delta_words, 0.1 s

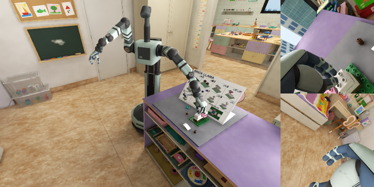R -429 419 1175, 0 100 1, -100 0 -2, 47, tips 13 9 104, 20 69 105, 5 69 105, -8 34 55. L 409 649 728, 0 100 0, -49 0 87, 2, tips 13 -32 104, 20 -46 105, 5 -47 105, -8 -34 55. Base. Camera 752, -2 55 84, 100 3 0

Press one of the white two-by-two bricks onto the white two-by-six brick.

R open 1t500500500i500500500m500501500r500500500 L left 1 down 8 away 1 close 2t501492497i499504498m500504498r500500499
